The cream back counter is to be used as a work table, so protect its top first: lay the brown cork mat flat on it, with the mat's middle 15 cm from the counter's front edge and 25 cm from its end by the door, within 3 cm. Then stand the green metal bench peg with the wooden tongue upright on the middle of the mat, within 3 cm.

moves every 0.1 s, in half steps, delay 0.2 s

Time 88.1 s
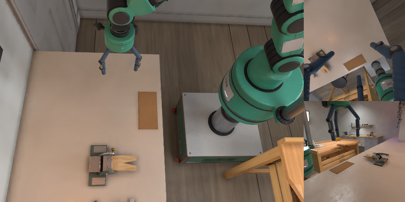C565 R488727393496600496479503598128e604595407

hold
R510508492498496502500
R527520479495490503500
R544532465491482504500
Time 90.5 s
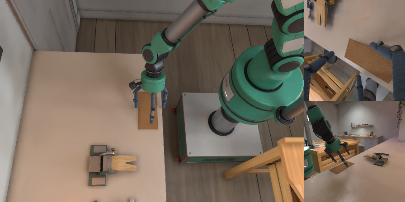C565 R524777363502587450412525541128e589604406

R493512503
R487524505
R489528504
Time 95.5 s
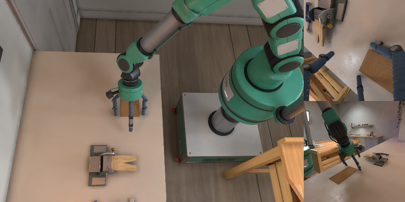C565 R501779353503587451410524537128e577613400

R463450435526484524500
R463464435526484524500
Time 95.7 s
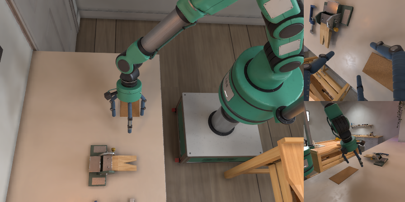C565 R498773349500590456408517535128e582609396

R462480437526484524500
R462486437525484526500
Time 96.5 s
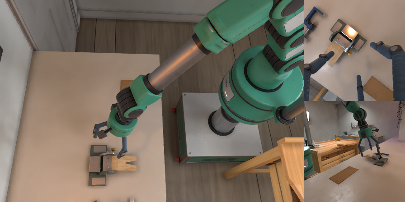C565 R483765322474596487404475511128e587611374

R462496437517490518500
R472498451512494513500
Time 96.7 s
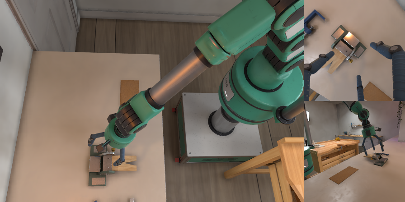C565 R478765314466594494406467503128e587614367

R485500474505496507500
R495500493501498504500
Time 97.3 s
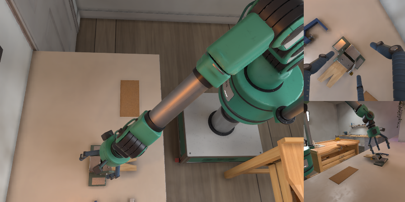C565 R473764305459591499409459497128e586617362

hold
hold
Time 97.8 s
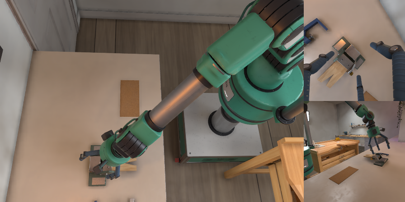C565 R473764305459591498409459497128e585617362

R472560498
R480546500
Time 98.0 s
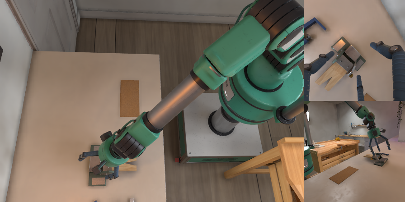C565 R470770305459591499409459497128e581622360

R486532499
R492512500
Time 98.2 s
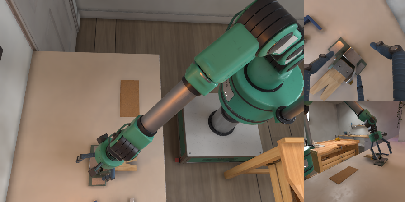C565 R468776305460591499409460496128e577625358

hold
hold
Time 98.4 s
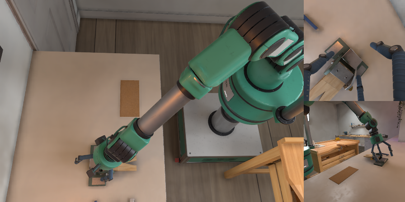C565 R466779305459591499409459497128e576627358

R502498500
hold
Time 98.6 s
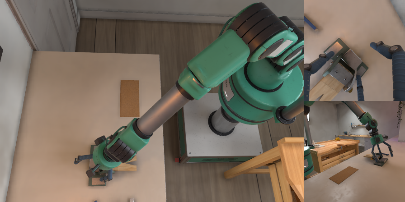C565 R466779305459591499409459497128e576627358

hold
R500498500500500500460
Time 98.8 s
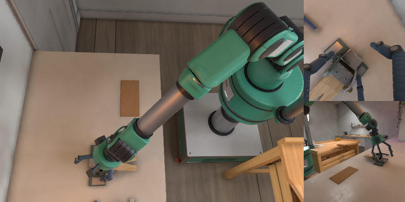C565 R466779305459591499409459497128e576627358

R500498500500500500460
R500500500500500500460
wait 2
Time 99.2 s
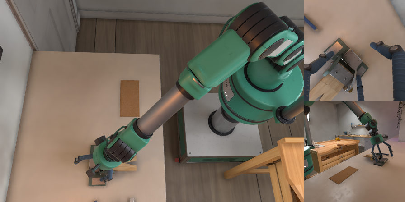C565 R466779305459591499409459497128e576627358

R500498500500500500460
R500498500500500500460
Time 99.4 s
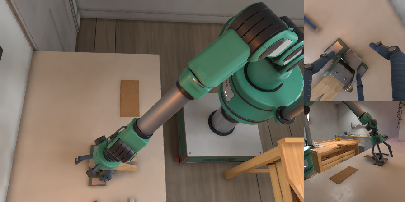C565 R466779305459591499409459497103e576627358

R500498500500500500460
R500498500500500500460
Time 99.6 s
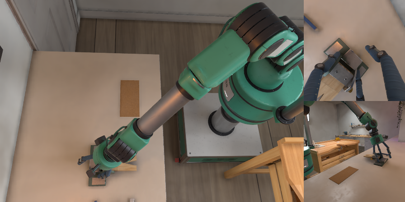C565 R466779305459591499409459497096e576627358

hold
hold
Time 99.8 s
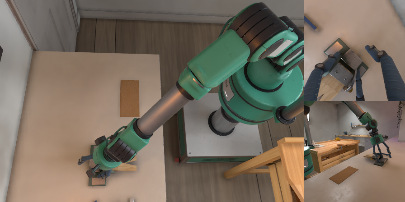C565 R466779305459591499409459497095e576627358

hold
hold
hold
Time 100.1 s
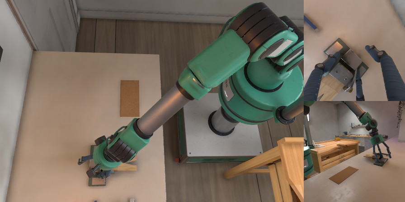C565 R466779305459591499409459497095e576627358

hold
hold
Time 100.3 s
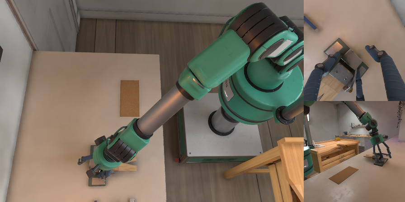C565 R466779305459591499409459497095e576627358

hold
hold
hold
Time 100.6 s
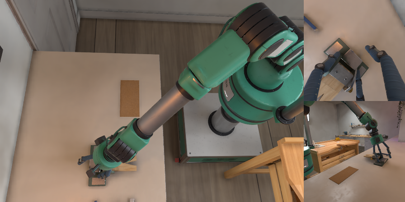C565 R466779305459591499409459497095e576627358

hold
hold
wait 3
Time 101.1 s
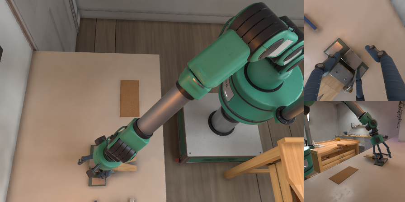C565 R466779305459591498409459497095e576627358

hold
hold
hold
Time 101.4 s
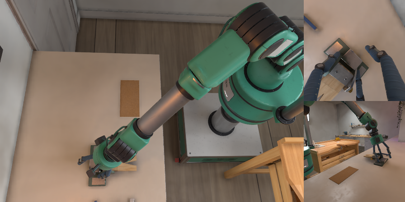C565 R466779305459591498409459497095e576627358

hold
hold
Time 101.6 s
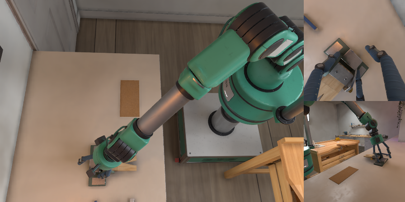C565 R466779305459591498409459497095e576627358

hold
hold
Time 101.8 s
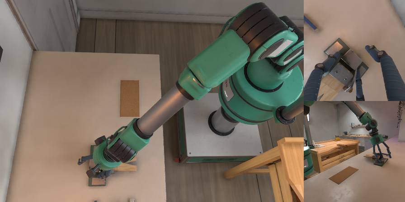C565 R466779305459591498409459497095e576627358

hold
hold
hold
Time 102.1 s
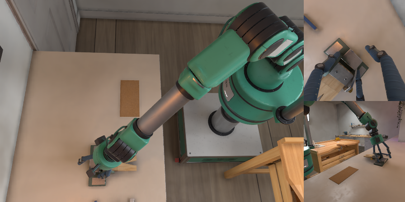C565 R466779305459591498409459497095e576627358

hold
hold
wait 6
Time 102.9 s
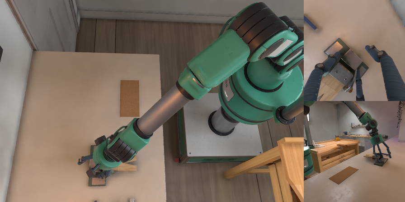C565 R466779305459591498409459497095e576627358

hold
hold
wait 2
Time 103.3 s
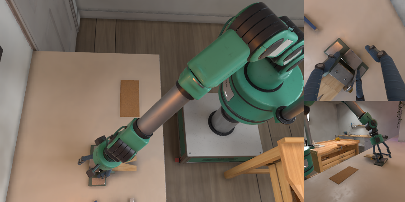C565 R466779305459591498409459497095e576627358

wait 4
R500492500
R500482500
R502464502
R505444507
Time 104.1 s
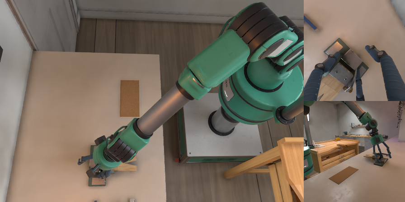C565 R466779305459591498409459497095e577626358

R504448509
R503470505
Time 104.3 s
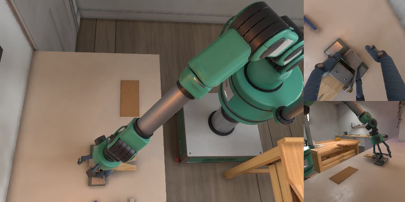C565 R466776305459591499409459496095e578624360

hold
hold
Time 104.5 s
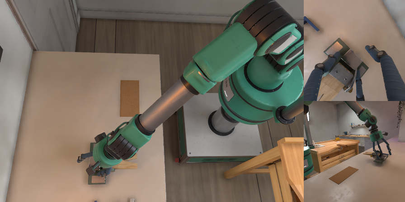C565 R467771306459591498409459497095e580622361

hold
hold
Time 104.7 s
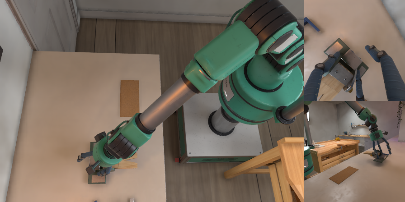C565 R467771306459591499409459497095e580622361

hold
hold
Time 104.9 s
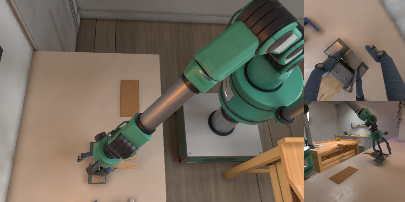C565 R466771306459591499409459497095e580622361

R508492520
R517492543
R527492573
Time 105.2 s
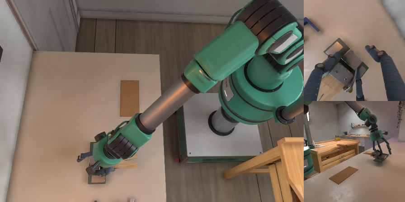C565 R466771306459591499409459497095e580622361

R536492590
R541494603
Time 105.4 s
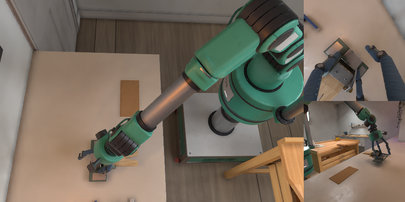C565 R468771312458591498409458497095e582619365

R542492607500502498500
R542494607
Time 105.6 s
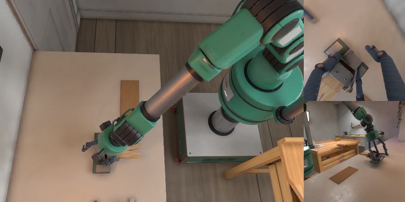C565 R472771322458591498409458496095e584615371

R542494607
R542494607503502497500
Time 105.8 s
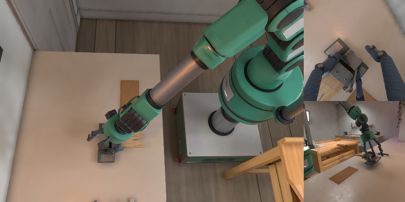C565 R476771332458591498409458497095e587611376

R542494607
R540494607
